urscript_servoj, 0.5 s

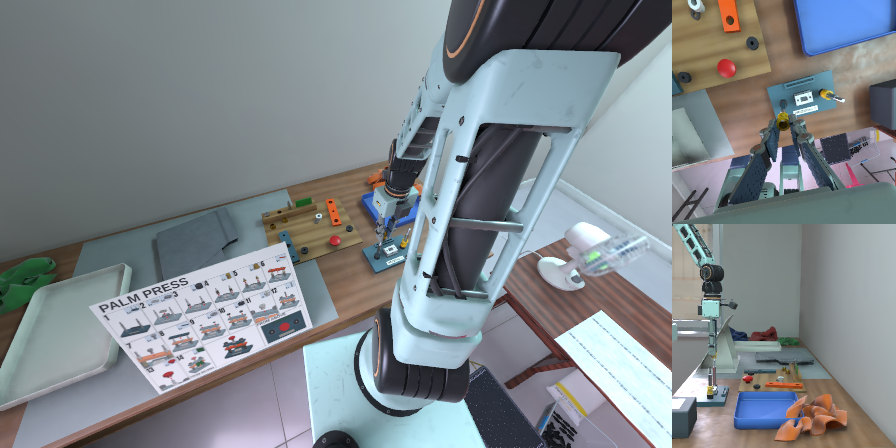R joints 18 15 -1 129 0 36 -30, 371 -118 175, 0 0 -100, 19 -98 0, 19. Torso joints 406. Base. Camera -6 119 736, 62 -13 -78, -21 -98 0
servoj([0.3166, 0.2679, -0.0167, 2.2483, 0.0057, 0.6246, -0.5316])
rq_move(219)
set_torso([0.406])
set_base([0.000, 0.000, 0.0000])

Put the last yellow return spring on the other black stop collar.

servoj([0.3171, 0.3016, -0.0161, 2.2551, 0.0069, 0.5846, -0.5325])
rq_move(255)
